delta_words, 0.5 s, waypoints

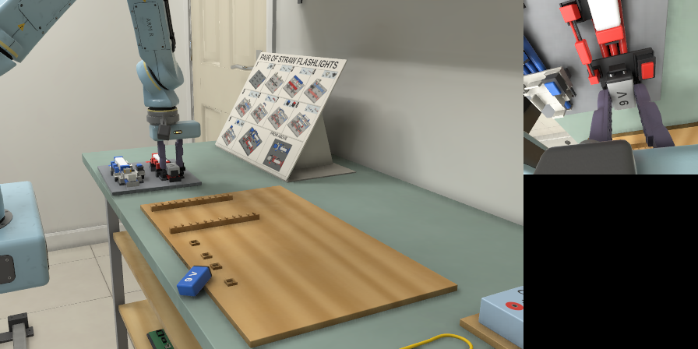R -210 286 1118, 1 100 0, 92 -1 40, 25. Base. Camera 333, 0 27 96, 100 0 0

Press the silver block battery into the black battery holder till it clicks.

R left 1 down 1 tipaway 0 open 15 B500500500
